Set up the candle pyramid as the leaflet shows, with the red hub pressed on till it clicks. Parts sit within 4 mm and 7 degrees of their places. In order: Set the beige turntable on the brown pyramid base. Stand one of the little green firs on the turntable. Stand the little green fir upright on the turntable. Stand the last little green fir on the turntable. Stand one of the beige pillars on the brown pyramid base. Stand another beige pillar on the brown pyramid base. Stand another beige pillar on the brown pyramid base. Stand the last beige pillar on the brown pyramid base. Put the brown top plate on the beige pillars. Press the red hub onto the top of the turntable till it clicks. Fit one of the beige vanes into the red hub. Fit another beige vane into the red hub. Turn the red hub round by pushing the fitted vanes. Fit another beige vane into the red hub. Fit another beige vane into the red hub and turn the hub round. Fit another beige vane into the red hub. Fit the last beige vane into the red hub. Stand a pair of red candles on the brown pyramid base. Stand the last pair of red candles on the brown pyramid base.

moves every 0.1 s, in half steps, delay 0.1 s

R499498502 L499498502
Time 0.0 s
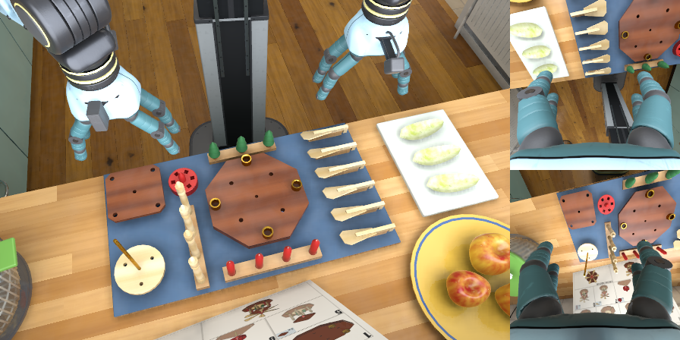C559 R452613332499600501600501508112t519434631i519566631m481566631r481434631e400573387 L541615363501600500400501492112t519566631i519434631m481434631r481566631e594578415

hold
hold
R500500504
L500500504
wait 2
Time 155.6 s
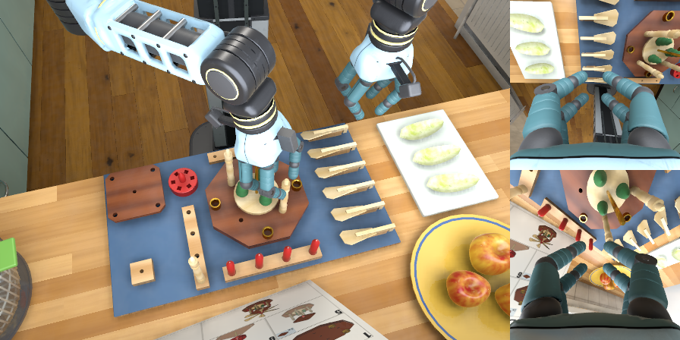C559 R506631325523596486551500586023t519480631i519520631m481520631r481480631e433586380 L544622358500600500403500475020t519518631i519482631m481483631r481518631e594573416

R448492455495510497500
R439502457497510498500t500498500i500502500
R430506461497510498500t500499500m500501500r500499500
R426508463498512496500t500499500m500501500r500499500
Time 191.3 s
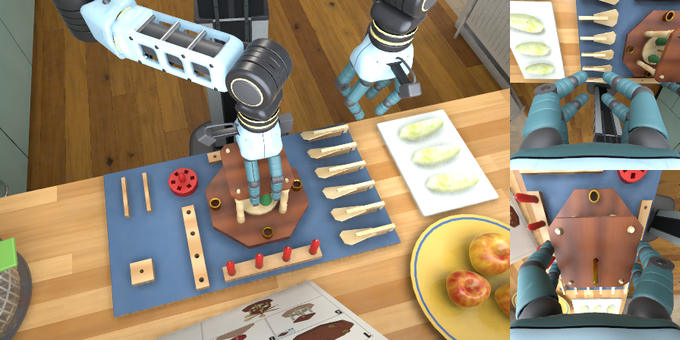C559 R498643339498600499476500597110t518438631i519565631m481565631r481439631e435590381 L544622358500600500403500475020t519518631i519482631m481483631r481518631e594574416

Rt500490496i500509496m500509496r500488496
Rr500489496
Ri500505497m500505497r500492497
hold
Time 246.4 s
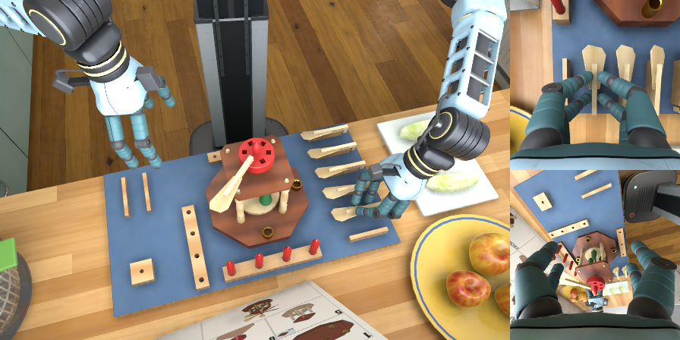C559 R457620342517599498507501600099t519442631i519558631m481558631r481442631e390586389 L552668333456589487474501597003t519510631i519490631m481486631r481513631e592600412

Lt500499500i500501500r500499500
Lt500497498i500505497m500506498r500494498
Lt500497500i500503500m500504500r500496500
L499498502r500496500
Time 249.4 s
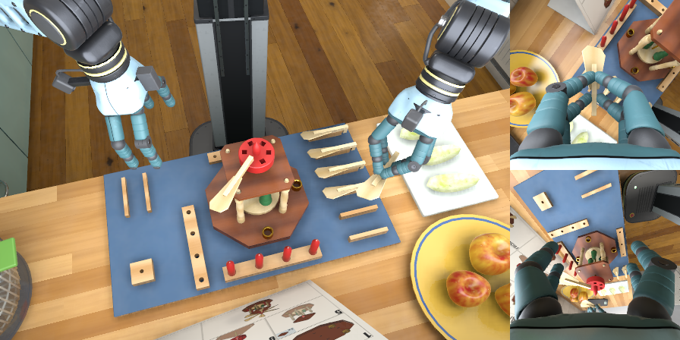C559 R457620342517599498507501600099t519442631i519558631m481558631r481442631e390586389 L551629333471588463420499560000t519506630i519494631m481489630r481509630e600584422

L456434498502458501500e477462476
L450444497501458503500
L442458494501456503500
L436470493501456503500
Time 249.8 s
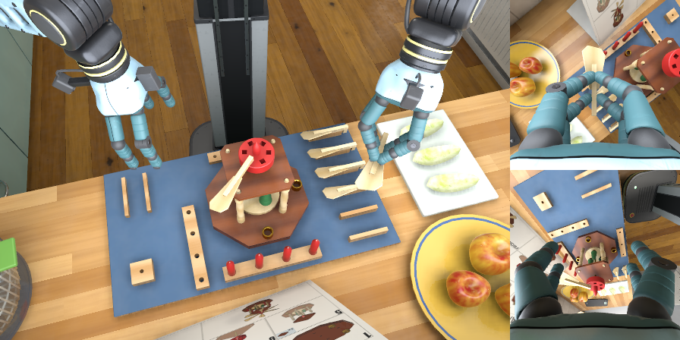C559 R457620342517599498507501600099t519442631i519558631m481558631r481442631e391587389 L544618332480588457408498538000t519506630i519494631m481489630r481509630e597577419

L432482492500454500500
L430490491500454500500
L427496492499454502500
L424498493501454503500
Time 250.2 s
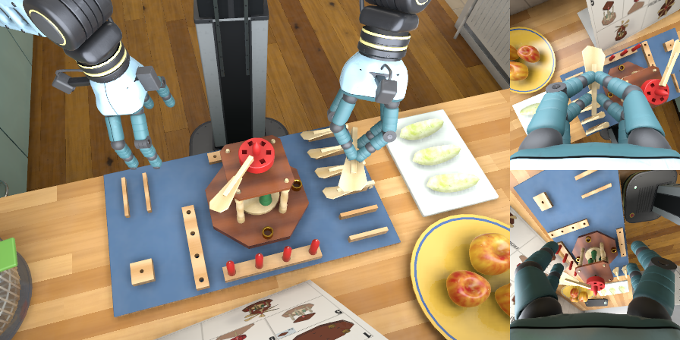C559 R457620342517599498507501600099t519442631i519558631m481558631r481442631e391587389 L533614330492589454401497511000t519506630i519494631m481489630r481509630e589572411

L422500493501454503500
L422498493501454503500
L426498494499454502500e413478457
L431500497499456502500
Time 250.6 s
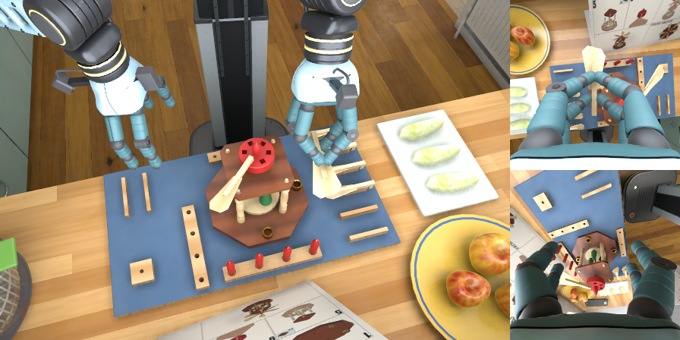C559 R457620342517599498507501600099t519442631i519558631m481558631r481442631e391587389 L519614328504589454402496483000t519506630i519494631m481489630r481509630e577569402

L440504498499460502500
L449508499500466500500
L462514500500474500500
L472520499499482502500
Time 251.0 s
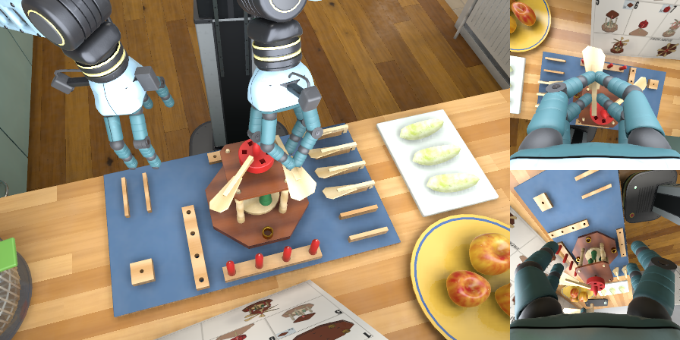C559 R457620342517599498507501600099t519442631i519558631m481558631r481442631e391587389 L508614327515589457409495459000t519506630i519494631m481489630r481509630e562566397

L486524500
L494524501
L499522502
L502518501500500500500
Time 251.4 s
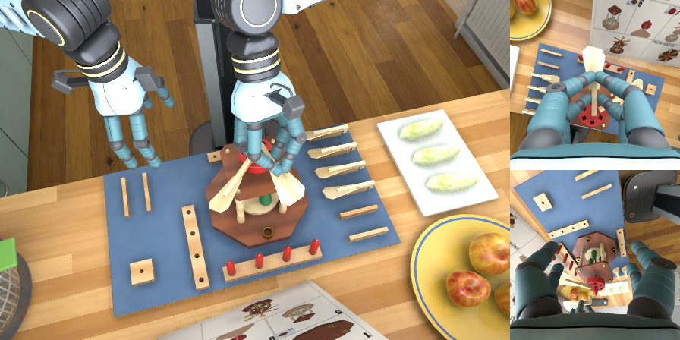C559 R457620342517598498507501600099t519442631i519558631m481558631r481442631e391587389 L505618327518589458413495451000t519506630i519494631m481489630r481509630e558568395

L502512501
L502508501
hold
L502502504
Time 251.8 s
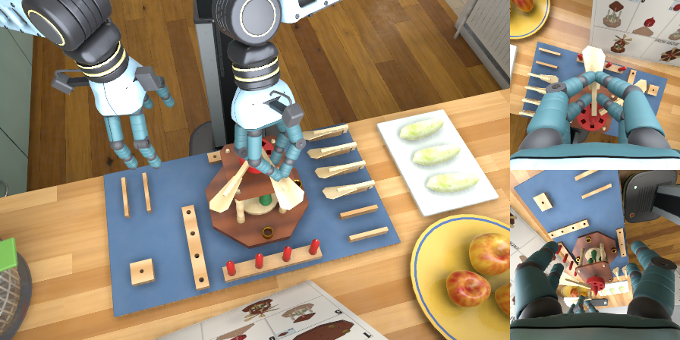C559 R457620342517598498507501600099t519442631i519558631m481558631r481442631e390587389 L505621326518589458413495451000t519506630i519494631m481489630r481509630e557569394

hold
hold
hold
hold
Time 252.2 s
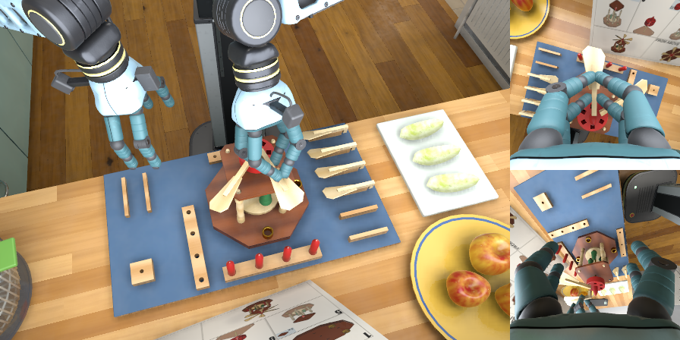C559 R457620342517598498507501600099t519442631i519558631m481558631r481442631e390587389 L505622326518589458413495451000t519506630i519494631m481489630r481509630e558569394

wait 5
L501500503498500499500
L501500503499500497500
L501502503498500496500
L502502504499500494500
L502504504499500494500
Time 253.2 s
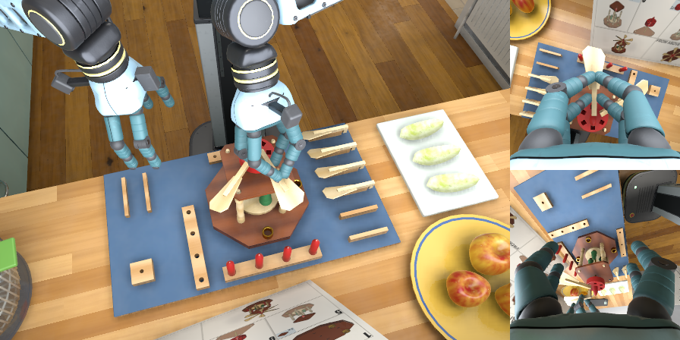C559 R457620342517598498507501600099t519442631i519558631m481558631r481442631e390587389 L505622326519588458413496451000t519506630i519494631m481489630r481509630e557569394

L501504503499500494500
L501504503499500494500
L501506503
L501506503
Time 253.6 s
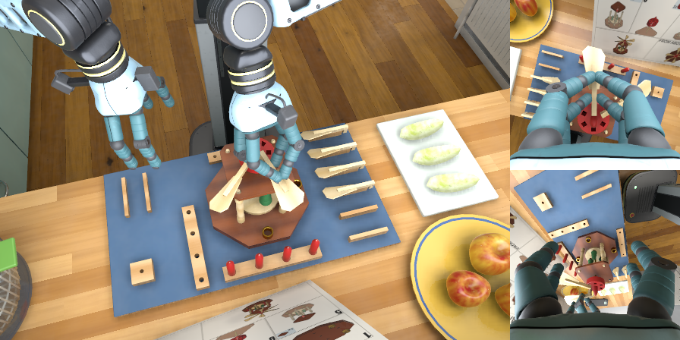C559 R457620342517598498507501600099t519442631i519558631m481558631r481442631e391587389 L505623326523588457413499451000t519506630i519494631m481489630r481509630e556569394

L501506503
L501506503
L501506503
L501506503
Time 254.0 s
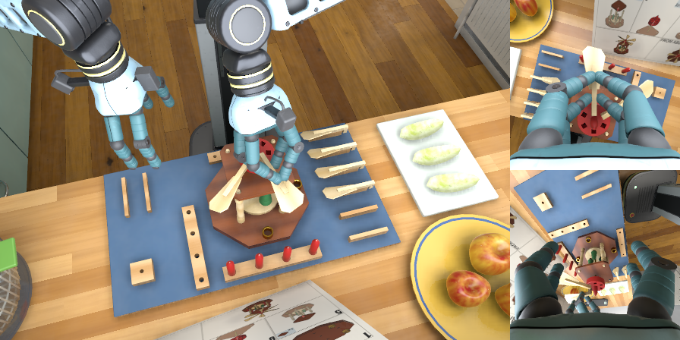C559 R457620342517598498507501600099t519442631i519558631m481558631r481442631e391587389 L505624326523587457413499451000t519506630i519494631m481489630r481509630e556569394

L502504504
L502504504
L502504504
L501504503
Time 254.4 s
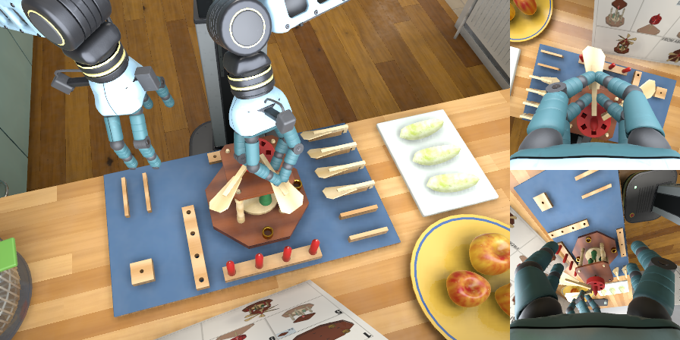C559 R457620342517598498507501600099t519442631i519558631m481558631r481442631e390587389 L505625326523587457413499452000t519506630i519494631m481489630r481509630e556570394

L501504503
L501504503
L502504501
hold
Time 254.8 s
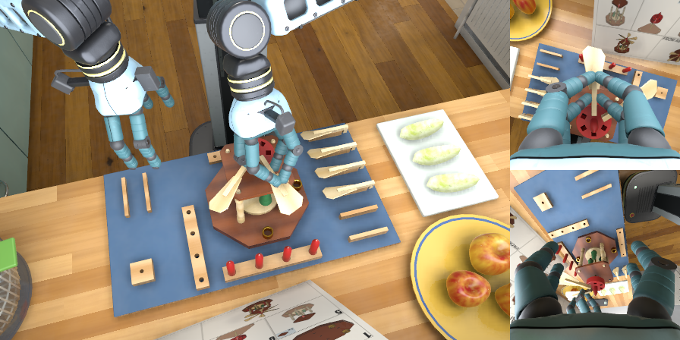C559 R457620342517598498507501600099t519442631i519558631m481558631r481442631e390587389 L505626326523587457413499451000t519506630i519494631m481489630r481509630e556570393

hold
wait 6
Lt500494497i500511495m500509496r500491496
Lt500500499i500503498m500504499r500497499
Lt500507500i500494499m500498500r500504500
